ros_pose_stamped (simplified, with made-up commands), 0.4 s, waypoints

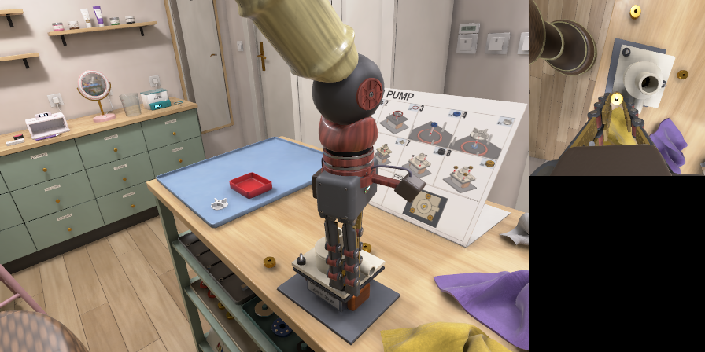R 537 -126 102, 0 0 -100, 96 26 0, 22. Camera 209 -385 466, 54 73 -42, 77 -63 -11
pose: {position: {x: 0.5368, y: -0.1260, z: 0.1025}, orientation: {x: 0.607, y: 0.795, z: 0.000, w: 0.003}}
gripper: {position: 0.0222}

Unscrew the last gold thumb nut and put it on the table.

pose: {position: {x: 0.5338, y: -0.1250, z: 0.1033}, orientation: {x: 0.667, y: 0.745, z: 0.001, w: 0.005}}
gripper: {position: 0.0324}
